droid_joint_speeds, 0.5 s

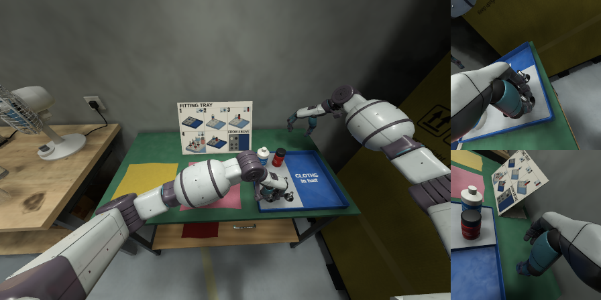R joints 66 51 -38 72 88 -72 -47, 794 -437 159, 0 1 -100, 61 79 0, 61, tips 21 17 153, 30 99 155, 6 99 155. L joints 59 17 -70 110 49 -68 -2, 472 -218 57, 0 0 -100, -16 99 0, 11, tips 21 -42 153, 34 -73 155, 9 -73 154. Torso joints 524. Base. Head -3 46. Camera 163 -4 680, 70 -3 -72, -5 -100 0

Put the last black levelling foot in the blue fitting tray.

[0.06, -0.02, -0.07, 0.22, 0.00, -0.06, 0.13, 0.49, 0.000, 0.000, 0.000, 0.000, 0.000, 0.000, 0.000, 0.000, 0.000, 0.02, 0.00, 0.01, 0.02, 0.01, -0.02, 0.01, 0.88, -0.004, 0.030, 0.009, 0.004, -0.023, 0.007, -0.001, -0.015, 0.005, -0.001, 0.000, 0.000, 0.000, 0.00, 0.00]
